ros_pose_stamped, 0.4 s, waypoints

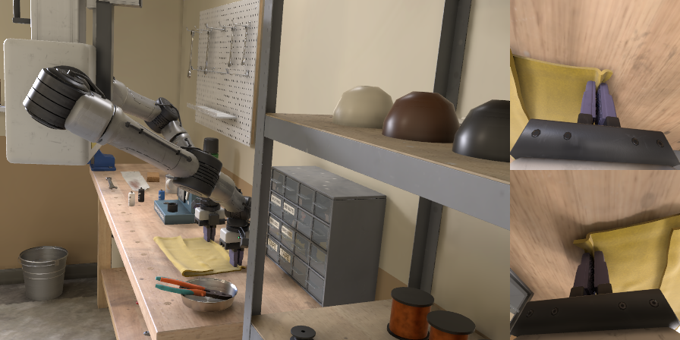R 486 158 16, 1 0 -100, -96 -28 -1, 4. L 420 386 16, 1 0 -100, 96 29 1, 4. Base. Camera 268 -1371 608, 16 97 -19, 99 -15 7
right_pose: {position: {x: 0.4861, y: 0.1577, z: 0.0155}, orientation: {x: -0.801, y: 0.599, z: -0.003, w: 0.002}}
right_gripper: {position: 0.0043}
left_pose: {position: {x: 0.4195, y: 0.3858, z: 0.0157}, orientation: {x: 0.597, y: 0.802, z: 0.001, w: 0.003}}
left_gripper: {position: 0.0044}
base: {forward: 0.0000, left: 0.0000, turn_left: 0.000}

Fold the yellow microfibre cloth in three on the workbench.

right_pose: {position: {x: 0.4821, y: 0.1562, z: 0.0157}, orientation: {x: -0.801, y: 0.599, z: -0.003, w: 0.001}}
right_gripper: {position: 0.0001}
left_pose: {position: {x: 0.4149, y: 0.3848, z: 0.0162}, orientation: {x: 0.597, y: 0.802, z: 0.003, w: 0.002}}
left_gripper: {position: 0.0002}
base: {forward: -0.0001, left: 0.0001, turn_left: 0.000}
